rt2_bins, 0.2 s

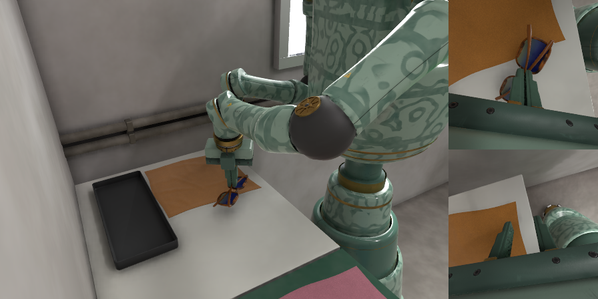R 319 -253 58, 5 -25 -97, -98 -21 0, 34. L 372 -7 68, -7 -15 -99, -93 37 1, 1. Base. Camera 529 691 548, -17 -86 -48, -97 22 -4

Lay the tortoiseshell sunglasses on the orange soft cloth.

0 127 125 127 128 128 128 176 139 102 128 129 128 176 255 128 128 128
